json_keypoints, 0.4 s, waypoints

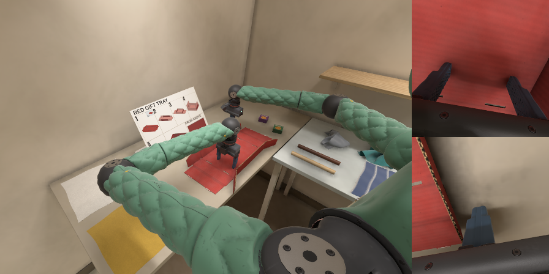R 958 -204 43, 0 0 -100, 91 42 0, 0. L 684 -12 15, 0 0 -100, -91 -41 0, 85. Base. Camera 50 419 701, 73 -36 -58, -42 -91 3
{"right": {"points": [958.1, -204.5, 163.4, 949.0, -208.4, 43.4, 967.1, -200.1, 43.4]}, "left": {"points": [684.5, -12.0, 134.8, 636.7, -33.6, 14.8, 732.1, 9.8, 14.8]}, "base": [0.0, 0.0, 0.000]}

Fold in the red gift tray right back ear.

{"right": {"points": [943.2, -219.1, 163.4, 933.8, -223.1, 43.4, 952.2, -214.6, 43.4]}, "left": {"points": [684.7, -11.5, 124.3, 636.9, -33.6, 4.4, 732.2, 10.4, 4.2]}, "base": [0.0, 0.0, -0.001]}
